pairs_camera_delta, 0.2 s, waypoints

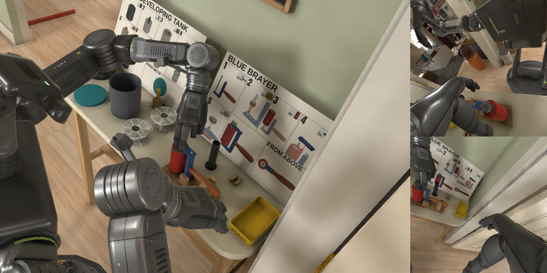R -38 163 645, -15 68 72, 89 -23 40, 96, tips 15 -12 123, 21 106 124, 4 106 125, -13 107 122, -28 104 102. L -63 -4 990, -15 68 72, 13 -71 69, 90, tips 15 5 124, 24 -98 125, 7 -101 125, -10 -40 66, -22 -39 59. Base. Camera 887, 15 -68 -72

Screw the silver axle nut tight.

R: position x=-1 y=-2 z=+0 thumb thumb_x=+0 thumb_y=+0 thumb_z=+0 index index_x=+0 index_y=+0 index_z=+0 middle middle_x=+0 middle_y=+0 middle_z=+0 ring ring_x=+0 ring_y=+0 ring_z=+0 | L: position x=-2 y=-2 z=+0 rotation rx=+4.3 ry=-19.8 rz=-21.5 grip=-22 thumb thumb_x=+0 thumb_y=-12 thumb_z=+0 index index_x=+0 index_y=+12 index_z=+0 middle middle_x=+0 middle_y=+13 middle_z=+0 ring ring_x=+0 ring_y=+0 ring_z=+0 little little_x=+0 little_y=+1 little_z=-1 | base forward=+0 left=+0 turn_left=+0.0
